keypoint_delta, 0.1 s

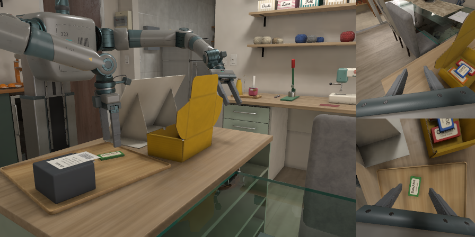R -233 276 931, 5 100 4, 55 0 -83, 92. L 230 178 1166, 29 71 -64, -89 -5 -46, 56. Base. Camera 345, 0 21 98, 100 0 0

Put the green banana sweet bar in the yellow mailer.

R500508500500500499499501499 L500500500501501500501501500 B500500500
